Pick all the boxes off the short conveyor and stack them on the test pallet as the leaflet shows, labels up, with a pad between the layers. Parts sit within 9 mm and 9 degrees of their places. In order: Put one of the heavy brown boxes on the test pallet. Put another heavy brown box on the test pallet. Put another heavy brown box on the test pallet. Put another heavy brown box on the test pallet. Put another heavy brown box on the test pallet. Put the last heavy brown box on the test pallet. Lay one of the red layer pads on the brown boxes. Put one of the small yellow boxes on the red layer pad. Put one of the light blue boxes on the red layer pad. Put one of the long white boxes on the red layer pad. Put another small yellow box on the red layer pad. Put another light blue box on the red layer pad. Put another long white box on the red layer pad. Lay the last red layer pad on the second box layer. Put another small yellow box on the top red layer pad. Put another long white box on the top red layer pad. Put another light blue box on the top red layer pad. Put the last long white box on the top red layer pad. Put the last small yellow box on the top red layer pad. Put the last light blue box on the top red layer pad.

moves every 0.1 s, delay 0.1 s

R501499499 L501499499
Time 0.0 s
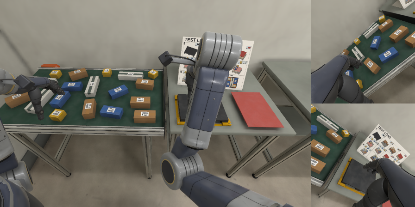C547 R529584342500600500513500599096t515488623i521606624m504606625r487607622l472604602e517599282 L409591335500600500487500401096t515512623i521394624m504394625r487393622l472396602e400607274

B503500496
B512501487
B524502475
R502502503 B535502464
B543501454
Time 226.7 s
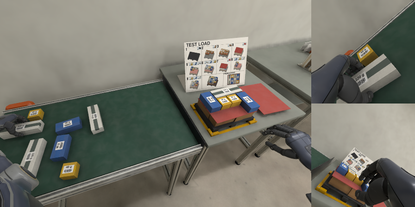C547 R601616314478571567478429567023t515528625i521565626m504565625r488566621l472567610e563632230 L334652349497599514522514403049t516484624i521420625m504420625r487420622l473420609e401609273

L500498498t499482497i500509499m500505500l500501500
Lt499484498i500508499r501503500
Lt498486498i500507499m500504499r501502500
L501498499t498487498m500504499
Lt498488498i500506499m500503499r500502500
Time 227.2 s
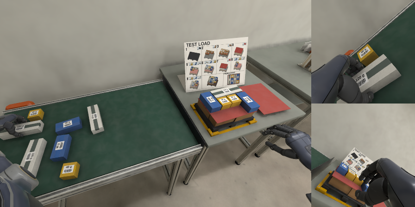C547 R601616314478571567478429567023t515528625i521565626m504565625r488566621l472567610e563632230 L334652349497599514522514404049t516485625i521421625m504421625r488421621l473421609e401609273

L501496499t498489499i500505500m500503500
L501491500
L501483500t499487498
L501474499t499486498
L504466498
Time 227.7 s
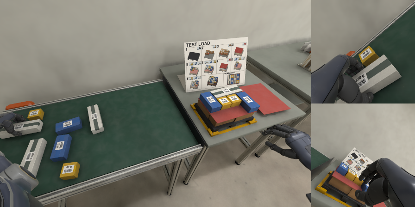C547 R601616314478571567478429567023t515528625i521565626m504565625r488566621l472567610e563632229 L334647349497599514522514404050t515485625i521421626m504421625r488421622l473421609e401608273

L509459498t499488498
L521462497
L537472495
L548484493
L553491493500500500500
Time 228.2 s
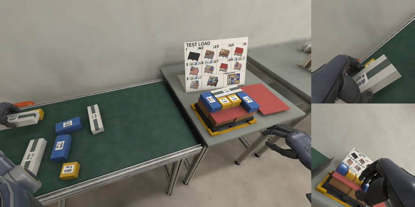C547 R601616314478571567478429567023t515528625i521565626m504565625r488566621l472567610e563632230 L342631348497599514522514404050t515485624i521421626m504421625r488421622l473421609e404612272

L554495493
L554495494
L553495494
L553495494499500499500
L552495494499499499500
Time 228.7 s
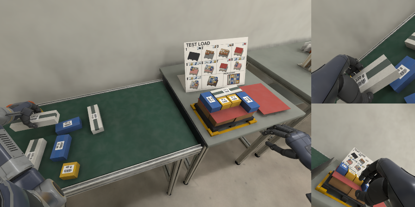C547 R601616314478571567478429567023t515528625i521565626m504565625r488566621l472567610e563632230 L371627345496599514523515404050t515485624i521421626m504421625r488421622l473421609e420624267

L552496494
L552496493e521510485
L552496493
L552497494500500500500
L551497495
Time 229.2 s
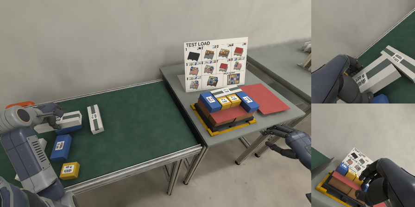C547 R601616314478571567478429567023t515528625i521565626m504565625r488566621l472567610e562632230 L399625342496599514524514404050t515485624i521421626m504421625r488421622l473421609e432630260

L551496495
L551495495500500499500
L551496494
L550496494
L551496493500499500500
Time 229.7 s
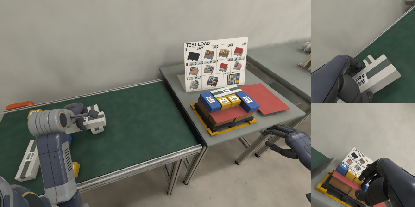C547 R601616314478571567478429567023t515528625i521565626m504565625r488566621l472567610e562632230 L430623339496599514524514404049t515485624i521421626m504421625r488421622l473421609e441632253

L551496493
L551496493
L552496495
L552496495
L551496494t500487498i500506499m500504499l501501500e499496526
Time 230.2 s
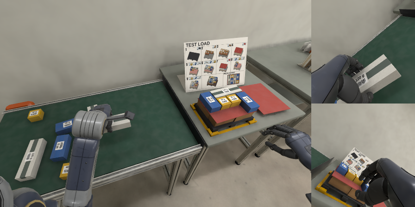C547 R601616314478571567478429567023t515528625i521565626m504565625r488566621l472567610e562632230 L458621336496599514525515404049t515485624i521421626m504421625r488421622l473421609e443632258

L551495493
L551494494499499499500
L552494494
L551494493500500500500
L548495493e526489524
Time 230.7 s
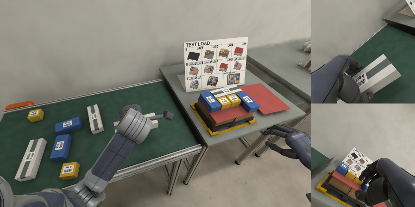C547 R601616314478571567478429567023t515528625i521565626m504565625r488566621l472567610e562632230 L484619333496599513526514405049t515485624i521421625m504421625r488421622l473422609e446628272

L543496494e535493510
L536496495e535496499
L530498496500500499500e528496497
L521499497
L512499498e511498499
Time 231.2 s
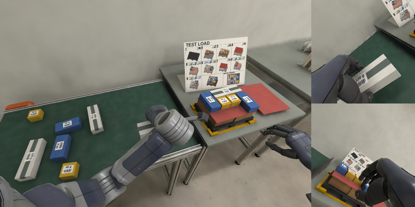C547 R601616314478571567478429567023t515528625i521565626m504565625r488566621l472567610e562632230 L506617330496599513527514405049t515485624i521421625m504421625r488421622l473422609e462624277

L505498499500500500500
hold
hold
hold
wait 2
L498501499
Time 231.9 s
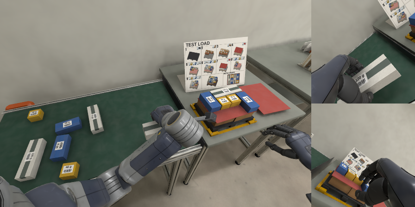C547 R601616314478571567478429567023t515528625i521565626m504565625r488566621l472567610e562632230 L509617330496599513527514405049t515485624i521421625m504421625r488421622l473422609e465623277

hold
hold
hold
B501498500
B504492500
L499499500t500488499l499500500 B508483500
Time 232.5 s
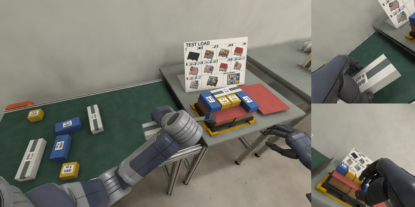C547 R601616314478571567478429567023t515528625i521565626m504565625r488566621l472567610e562632230 L509617330496599513527514405049t515485624i521421625m504421625r488421622l473422609e465624277

B513473500
B517463500
Li500505500l500502500 B520455500
B523449500
B526445499
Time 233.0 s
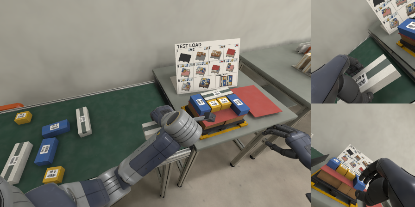C547 R601616314478571567478429567023t515528625i521565626m504565625r488566621l472567610e563632230 L509617330496599513527514405049t515485625i521421625m504421625r488421622l473422609e466624277

B527442499
B528440500
Lt499489499 B528439500
B528441500
B526444500
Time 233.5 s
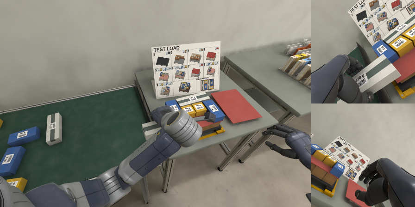C547 R601616314478571567478429567023t515528625i521565626m504565625r488566621l472567610e562632230 L509617330496599513527514405049t515485625i521421626m504421625r488421622l473422609e465624277

Lt499489499i500504500 B524449500
Lt499490499m500503499 B521455499
B517463499
B513471500
B509480500
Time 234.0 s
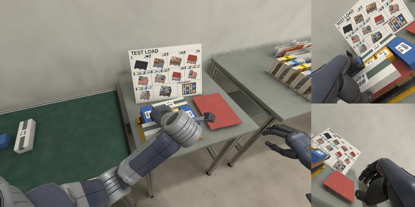C547 R600616314478571567478429567023t515528625i521565626m504565625r488566621l472567610e561632229 L508617330496599513527514405049t515485625i521421626m504421625r488421622l473422609e464624277

B505490500
hold
hold
hold
hold
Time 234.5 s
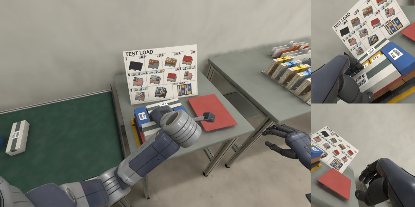C547 R601615314478571567478429567023t515528625i521565626m504565625r488566621l472567610e562632230 L509617330496599513527514405049t515485625i521421626m504421625r488421622l473422609e465624277

hold
hold
hold
hold
L498502499
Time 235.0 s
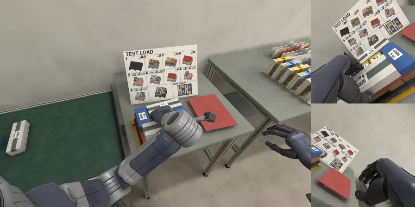C547 R601616314478571567478429567023t515528625i521565626m504565625r488566621l472567610e562632230 L509617330496599513527514405049t515485625i521421626m504421625r488421622l473422609e465624277

L498506499
L496512498500500499500
L496516498
L497516499
L498514499
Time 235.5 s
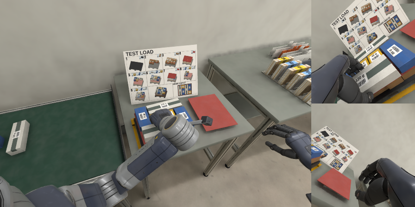C547 R601616314478571567478429567023t515528625i521565626m504565625r488566621l472567610e562632230 L508623330497599513527514405049t515485625i521421626m504421625r488421622l473422609e461627272

L499509499
L499505499
hold
hold
hold
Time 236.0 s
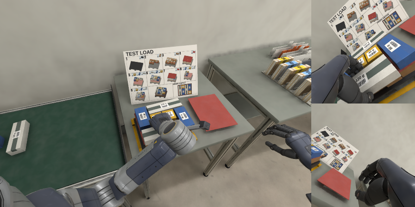C547 R601616314478571567478429567023t515528625i521565626m504565625r488566621l472567610e562632230 L508627330497599513527514405049t515485625i521421626m504421625r488421622l473422609e460627271

L499503500
L499507500
L499509500
L499508500
L499506499
L499504499
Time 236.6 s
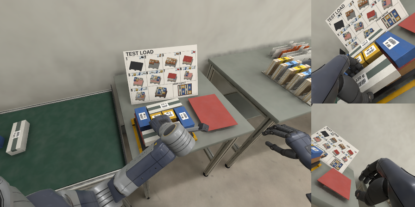C547 R601616314478571567478429567023t515528625i521565626m504565625r488566621l472567610e562632230 L508631330497599513527514405049t515485625i521421626m504421625r488421622l473422609e459628269

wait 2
L499501499t499492499i500503499m501502499r500501500
Lt500497500i500501500m500501500l500501500
Lt500501500i500499500m500499500r500499500l500499500
Lt500502500i500498500m500498500r500498500l500498500
Lt500503500i500497500m500497500r500496500l500497500
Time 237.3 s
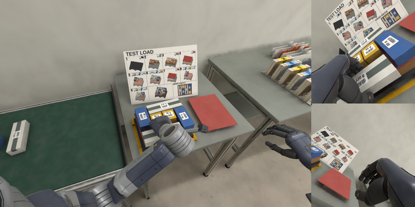C547 R601616314478571567478429567023t515528625i521565626m504565625r488566621l472567610e562632230 L508632330497599513527514405051t516486625i521420626m504420625r488421622l473422609e459629268

Lt500503500i500497500m500497500l500497500
Li500498500
hold
hold
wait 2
L499498500503500501500
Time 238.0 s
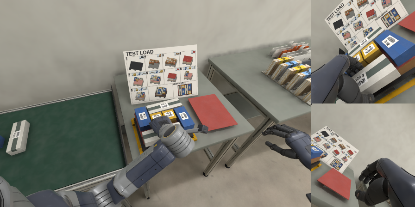C547 R601616314478571567478429567023t515528625i521565626m504565625r488566621l472567610e562632230 L508632330497599513527514405058t515490625i521416626m504417625r488417622l473418609e458629268

L499496500507500502500
L499495499509500502500
L499495497511500502500m500501500l500497500
L500496497512500503500
L500496497511500503500l500497500
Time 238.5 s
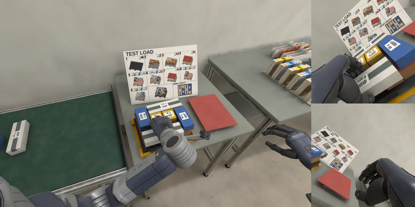C547 R601616314478571567478429567023t515528625i521565626m504565625r488566621l472567610e562632230 L508630330493596528526529408059t515490625i521416626m504417625r488417622l473417609e457630265

L500497498510500503500l500498500
L499498499508500502500
L498499502504500501500
L496499505
L496500507
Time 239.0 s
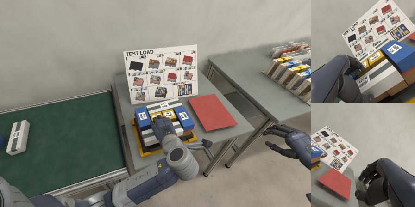C547 R601616314478571567478429567023t515528625i521565626m504565625r488566621l472567610e562632230 L507629332489591541525542413059t515491625i521416626m504418625r488417622l473414609e455631262

L497500506
L497499505
L497499504t499499499
hold
Lt500499500
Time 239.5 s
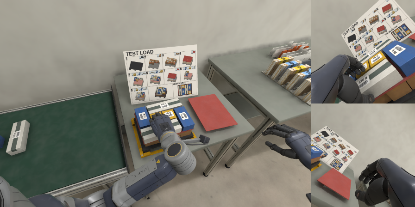C547 R601616314478571567478429567023t515528625i521565626m504565625r488566621l472567610e562632230 L507629334489591540525542413058t515490624i521416626m504418625r488417622l473414609e455631263

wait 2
L499500499
R499500499 L499498497
R498500498 L500495495
R496501497501501500500 L501488493499500499500i500501500
R495502496501503500500 L498479493495499499500
R493504495501504500500 L488475494492499498500m500499500l500501500
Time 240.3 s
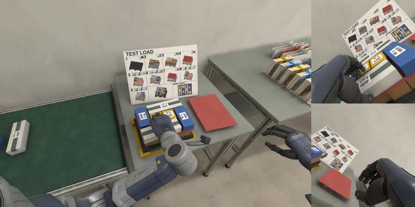C547 R600616313478570568479429567023t515528625i521565626m504565625r488566621l472567610e561633230 L507626333490591540525541412058t515490625i521417626m504418625r488417622l473414609e455630263

R492505493502504501500 L475475496490500497500
R490505492502504501500 L462482500491500497500
R489506492502504500500 L453492503492499498500
R489507492502505500500 L449498504493499499500
R490506492502505500500 L448499505494499499500
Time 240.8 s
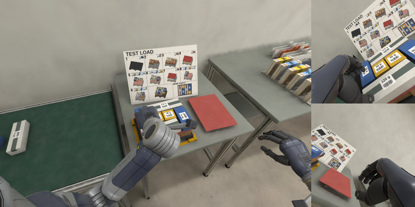C547 R596619310483568571485427566023t515528625i521565626m504565625r488566621l472567610e548633230 L492617332493597525527526407058t515490625i521417626m504417625r488417622l473415609e455630266

R489506492502504500500 L448499506495499498500
R489506492502504500500 L449500507495499498500
R490506492502505501500 L450501510496499499500
R490506492503505501500 L450503512496499500500
R490507492503505500500 L451504514497499499500
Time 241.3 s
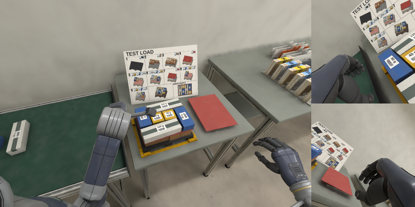C547 R592623307490565575491424564023t515528625i521565626m504565625r488566621l472567610e533630231 L465617336496599515529515406058t515490625i521417626m504417625r488417622l473415609e450631262

R490508492502505500500 L452503515497499499500
R490507492502504500500 L453504517498499500500
R491506491502504500500 L454506519498499500500
R491506491502505500500 L454507520498500499500
R490507492502505500500 L453506521e486495514
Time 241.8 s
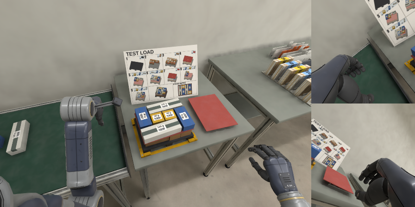C547 R587626303497561579497421561023t515528625i521565626m504565625r488566621l472567610e519625233 L439620345497600508531509405058t515490625i521417626m504417625r488417622l473415609e446630266

R490507493502505500500 L454506520499500500500
R490507492502505500500 L457506519
R491507492503504500500 L458506519500499500500
R491507492503504500500e484488498 L457507519499499500500
R491507492502505500500 L456507520
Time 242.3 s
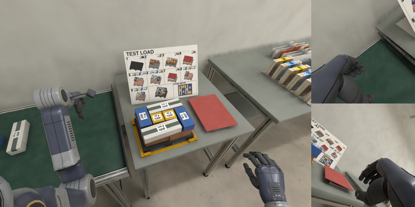C547 R581631298505557582503418557023t515528625i521565626m504565625r488566621l472567610e506616235 L412624357499600505531505405058t515490625i521417626m504417625r488417622l473415609e437625276

R491507491502505500500 L455506520499500500500
R491507491502505500500 L455506520
R491507491502504500500 L456506520500500500500
R491507491502504500500 L456506520499500500500
R491507491502505500500 L457505521
